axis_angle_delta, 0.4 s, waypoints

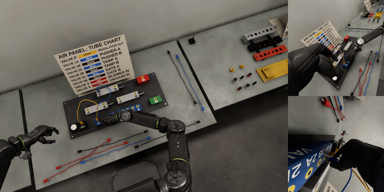R 543 38 71, 73 44 -53, -50 86 3, 3, tips 12 28 105, 13 50 106, 6 38 55, -8 35 48, -18 35 44. L 433 219 379, -24 -35 -91, -82 57 0, 14, tips 12 -21 105, 13 -58 105, 5 -37 62, -8 -34 55, -18 -33 50. Base. Camera 186 -123 1220, 33 -11 -94, -34 -94 -1

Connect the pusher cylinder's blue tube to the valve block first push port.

right position: 0.0 0.0 -0.6; rotation: 0.46 0.21 -0.86 0.1; gripper: 0.0; thumb: 0.0 0.9 -0.3; index: 0.1 -0.9 -0.3; middle: 0.0 0.0 0.0; ring: 0.0 0.0 0.0; little: 0.0 0.0 0.0
left position: 0.0 0.0 0.0; thumb: 0.0 0.0 0.0; index: 0.0 0.0 0.0; ring: 0.0 0.0 0.0; little: 0.0 0.0 0.0
